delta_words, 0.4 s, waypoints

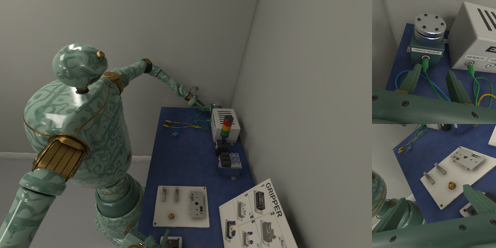R -100 708 229, 24 50 83, 88 24 -40, 110. L 154 752 1049, 80 59 -11, -13 -1 -99, 49. Base. Camera 835, 2 66 75, 100 -3 0

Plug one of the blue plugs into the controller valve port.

R right 0 L left 37 up 2 near 50 tipnear 2 cw 26 tipright 4 B500500500
